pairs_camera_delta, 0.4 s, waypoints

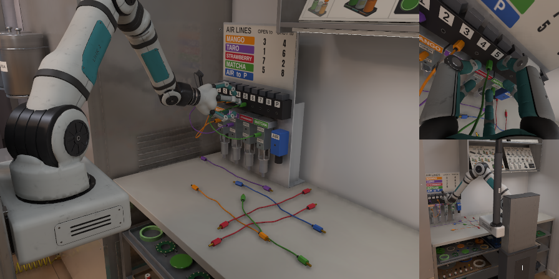R 75 -127 1334, 81 9 58, 46 53 -72, 57, tips 0 -37 146, 34 -11 146, 21 30 147, -22 30 146, -35 -11 147. Base. Camera 594, 0 -95 -32

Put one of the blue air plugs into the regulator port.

position x=-103 y=+22 z=-70 rotation rx=+0.0 ry=+0.1 rz=+0.0 grip=-1 thumb thumb_x=+0 thumb_y=+1 thumb_z=+0 index index_x=+0 index_y=+0 index_z=+0 middle middle_x=+0 middle_y=+0 middle_z=+0 ring ring_x=+0 ring_y=+0 ring_z=+0 little little_x=+0 little_y=+0 little_z=+0 | base forward=+0 left=+0 turn_left=+0.0
